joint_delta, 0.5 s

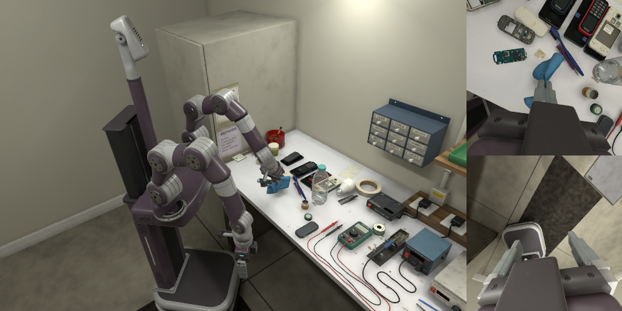R joints 17 16 45 100 2 19 -18, 367 -272 27, 0 0 -100, 0 -100 0, 94. L joints -21 14 44 89 -43 39 121, 448 146 93, 19 38 -91, 90 -43 1, 3. Torso joints 630. Camera 563 -998 1030, -22 80 -56, 97 20 -9

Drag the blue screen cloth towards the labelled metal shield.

R500500500500501500499500 L443596547422469469604497
